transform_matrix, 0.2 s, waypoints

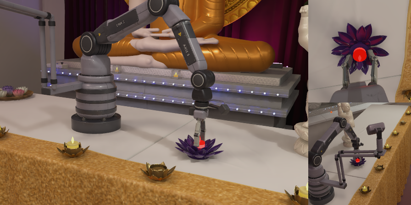R 485 -101 53, 0 0 -100, 0 -100 0, 44. Camera 824 -1109 396, -44 87 -21, 89 45 3
matrix: 1.000 0.001 0.000 0.485 0.001 -1.000 0.000 -0.101 0.000 0.000 -1.000 0.053; gripper: 0.044

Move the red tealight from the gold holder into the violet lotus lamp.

matrix: 1.000 0.001 -0.001 0.485 0.001 -1.000 0.001 -0.101 -0.001 -0.001 -1.000 0.055
